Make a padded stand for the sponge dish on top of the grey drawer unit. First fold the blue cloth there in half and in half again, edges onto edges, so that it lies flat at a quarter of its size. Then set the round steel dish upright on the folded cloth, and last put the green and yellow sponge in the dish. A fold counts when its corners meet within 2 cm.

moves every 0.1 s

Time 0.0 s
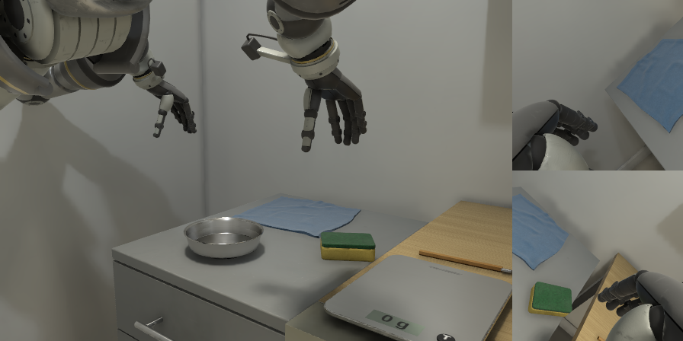C512 R525523417500600500564500577081t513490603i518589604m503590605r489590602l476588586e512452324 L457529497500600500436500423080t513510603i518411604m503410605r489410602l476412586e373504516

hold
Rm500499500
Ri498500500m500484499r500491501l500498501
Ri496500500m500463488r500464495l502480506
Ri496500500m501453468r502446473l505455497
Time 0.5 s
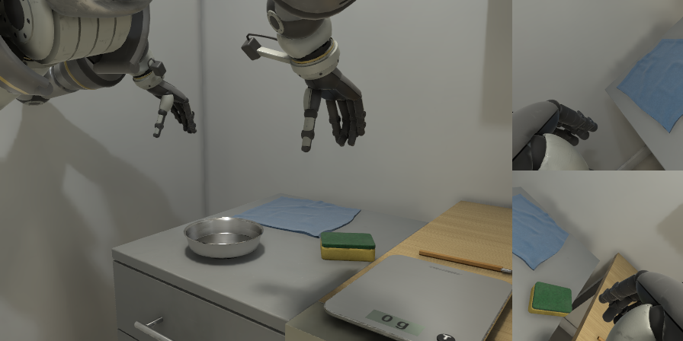C512 R525523417500600500564500577078t513490603i516589604m503572603r489577603l477583588e512452324 L457529497500600500436500423080t513510603i518411604m503410605r489410602l476412586e373504516

Ri497500500m502464463r502456456l506448473
Rm502484473l504466460
Rm501496488
Rm500498494l500500488
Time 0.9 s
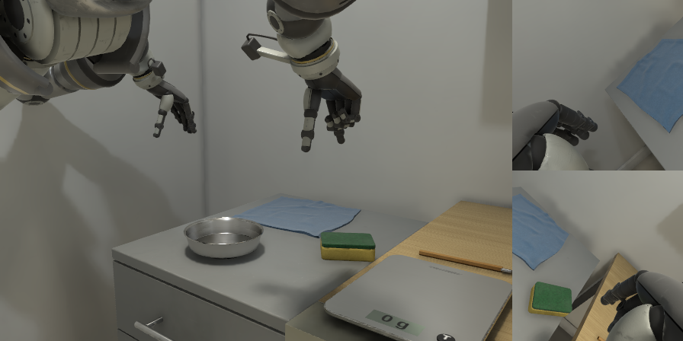C512 R525523417500600500564500577061t513489603i513589604m505537566r491533560l482532553e512452324 L457529497500600500436500423080t513510603i518411604m503410605r489410602l476412586e373504516

Rm500499496r500500498l501500497
Rm500500497r500500498l501500498 Lm500501500
Li498500500m500516499r500509501l500502501
Rr500500498l500500499 Li497500500m500537488r500536496l502520506
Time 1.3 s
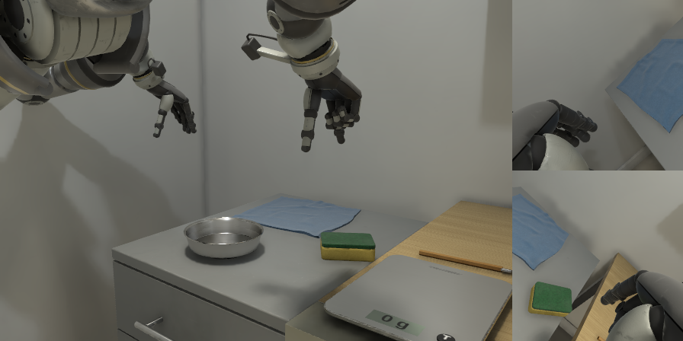C512 R525523417500600500564500577061t513489603i513589604m505537563r491533558l483532551e512452324 L457529497500600500436500423080t513510603i517411604m503420605r489415603l476414587e373504516

Rl500500499 Li496500500m501547468r502554473l505545497
Li497500500m502536463r502545457l506552473
Rl500501499 Lm501516473r502521461l504534460
Rr500501499 Li499500500m501504488
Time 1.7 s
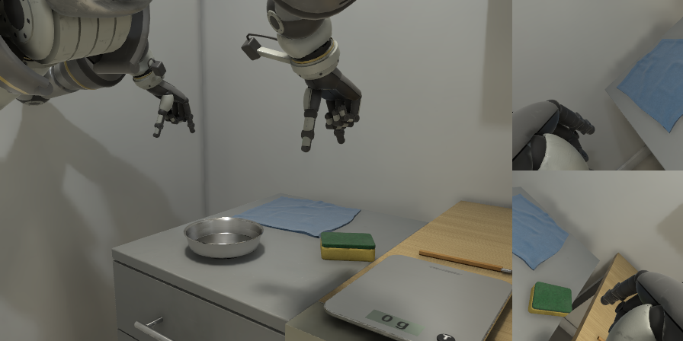C512 R525523417500600500564500577061t513489603i513589604m505537562r491533556l482533550e512452324 L457529497500600500436500423060t513510603i513411604m505463568r491467561l482469558e373504516

Lm500502494l500500488
Li500501500m500501496r500499496l500499496
R501506502502500501500t500504501i500497501 L503503502t500497501i500504501m500500497
R502517504505499501500t500507501i500493501 L509507505500500499500t500493501i500507501
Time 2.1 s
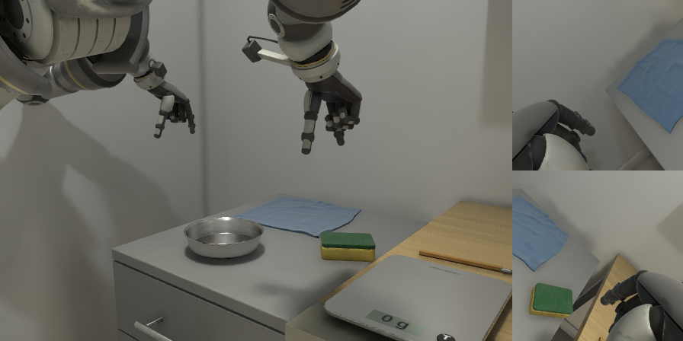C512 R525525417499600502564499577058t513491604i513587604m505537562r491534556l482533550e512453324 L458529497500600500436500423057t513509604i513414605m505464563r491466556l482467551e373504516

R504530508508499502500t500510501i500490501 L515511508499499498500t500490501i500509501
R506540511511498504500t500510500i500490500 L518514510t500489500i500510500
R507545517513498504500t500511500i500490500 L522517512499499498500t500489500i500510500
R507545523513498504500t500511500i500490500 L525519513499498497500t500489500i500511500
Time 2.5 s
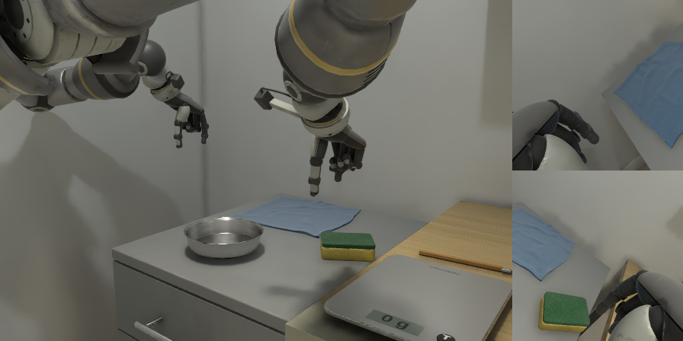C512 R528542424494598519562489578038t513504604i513574605m505537562r491534556l482533550e517470323 L466536502503600498437501422038t513496604i513427605m505463562r491466556l482467551e377508515

R509540532511498504500t500511500i500489500 L526520514499498497500t500489500i500511500
R512533539509498504500t500505500i500494500 L527521515500499497500t500495500i500505500
R513525545506498505500t500503500i500495500 L528521515500499497500t500497500i500505500e515507496
R513518550502498505500t500503500i500497500e504564539 L528522515499498497500t500497500e516507496
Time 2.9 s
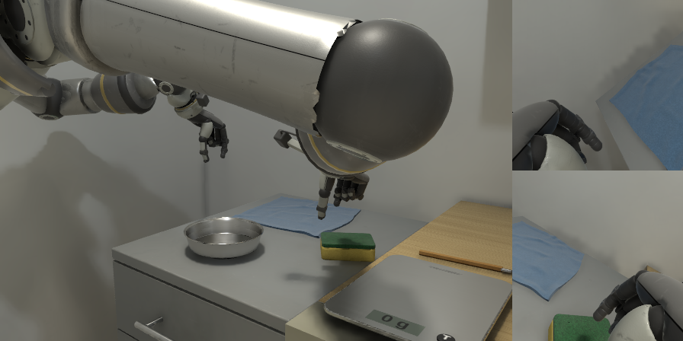C512 R532554439487595529561485578027t513512604i513566605m505537562r491534556l482533550e520502330 L477544507506600498439502421026t513488605i513434605m505463562r491466556l482467551e383512513

R512514552500498505500 L528521516499498496500
R511511553500498504500t499500500 L527522516499499497500t500499500
R511509552500498504500t500509499i500490499m500500499r500500499 L528521515499499497500t500492499i500509499m500500499r500500499l501500498
R512509552500498504500t500501500i499500500m500499500r500500499 L528521515499498497500t500499500i499500500m501500500r500501500l500500499
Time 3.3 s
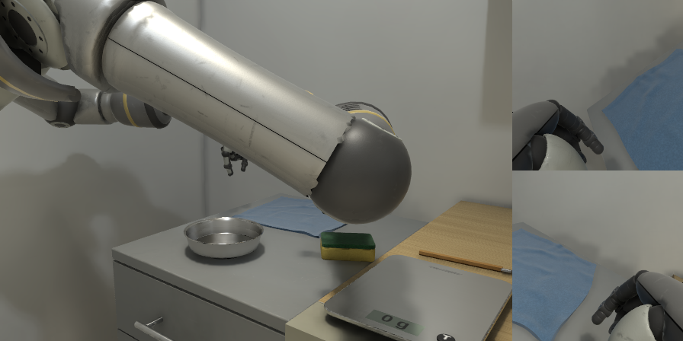C512 R537560465478594528559490580019t512517604i513559605m505537562r492534555l482533550e522521352 L491554515511599496441503419018t513483604i513441605m505463562r491466555l482467550e392516510

R513510553500498504500t500506499i500495499m500500499 L527521515499498497500t500494499i500504499m500500499
R512510553500498504500t500498500i500505500m500500501r500500501 L525520514499499497500t500502500i500496500m500500501
R511508549500498504500r500500501 L522517512500499497500e518503493
R511508545500499503500 L519515510500499497500r500499500
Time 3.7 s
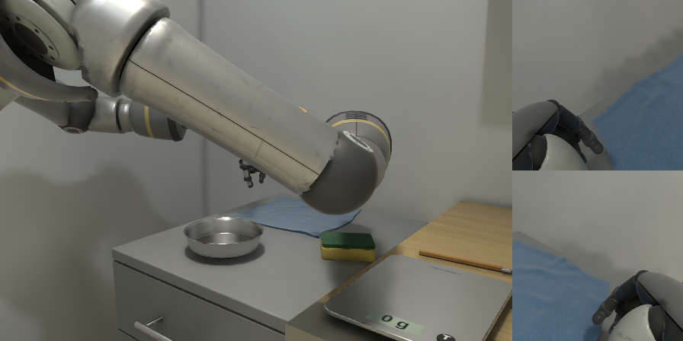C512 R542564487471592527557494582020t513517604i513563605m505536563r492534556l482533550e522526377 L501562521515599495443505418020t513484604i513438605m505463563r491467556l482467550e400519506

R509506536501499502500 L516511508500499498500
R506505526500499502500 L511510506500499499500
R504503514500500501500 L507505504500499499500
R502501505
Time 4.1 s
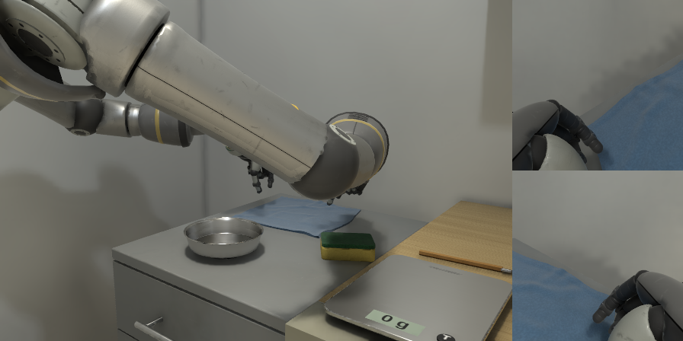C512 R544566497469591526556495583021t513516604i513563605m505537563r492534556l482533550e520526391 L506566523517598495444505417021t513484604i513437605m505463563r492466556l482467550e405520504

hold
hold
R500502500 L500502500
R500510501499500501500 L500510500499500501500
